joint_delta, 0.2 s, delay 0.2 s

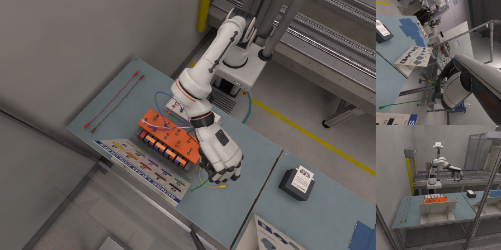R joints -4 36 42 -109 -81 110, 814 219 451, 51 17 -85, 7 97 23, 0, tips 25 51 155, 26 78 157, 10 64 88, -15 61 79, -31 60 72. Torso joints 525. Base. Camera 943 160 1113, -32 -14 -94, -53 85 5

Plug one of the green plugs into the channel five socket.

R500500500500500500501t502510495i501493497m500500500r500500500l501500500
